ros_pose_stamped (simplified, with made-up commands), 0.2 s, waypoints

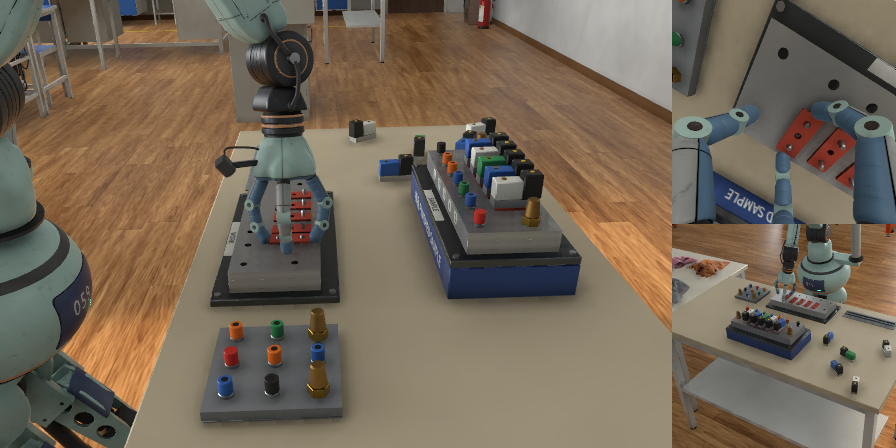R 374 -19 884, 0 -21 -98, 8 97 -21, 64, tips 0 -37 146, 36 19 146, -36 19 147. Base. Camera 381 -812 1294, 7 89 -44, 100 -9 -2
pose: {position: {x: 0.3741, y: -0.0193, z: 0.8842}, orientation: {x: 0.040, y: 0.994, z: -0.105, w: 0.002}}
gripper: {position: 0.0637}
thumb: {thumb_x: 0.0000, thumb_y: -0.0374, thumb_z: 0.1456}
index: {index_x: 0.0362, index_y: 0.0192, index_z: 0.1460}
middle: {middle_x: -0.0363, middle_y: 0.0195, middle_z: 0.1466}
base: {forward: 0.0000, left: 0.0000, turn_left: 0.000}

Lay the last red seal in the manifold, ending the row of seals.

pose: {position: {x: 0.3742, y: -0.0193, z: 0.8842}, orientation: {x: 0.039, y: 0.994, z: -0.106, w: 0.003}}
gripper: {position: 0.0625}
thumb: {thumb_x: 0.0000, thumb_y: -0.0404, thumb_z: 0.1466}
index: {index_x: 0.0352, index_y: 0.0202, index_z: 0.1470}
middle: {middle_x: -0.0353, middle_y: 0.0204, middle_z: 0.1466}
